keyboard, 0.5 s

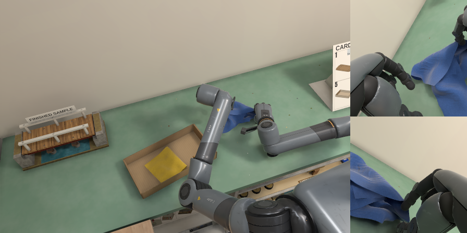R 304 998 803, 7 88 46, 14 -47 87, 9, tips 17 28 124, 25 64 125, 6 44 75, -13 40 66. L 124 928 794, 1 100 3, -38 3 -92, 22, tips 17 -20 123, 26 -73 125, 6 -44 75, -13 -40 67. Camera 1027, -5 77 63, 100 7 0

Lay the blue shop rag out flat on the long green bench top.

R> f1 w7 x8 thumb 0 8 0 index 0 -7 0
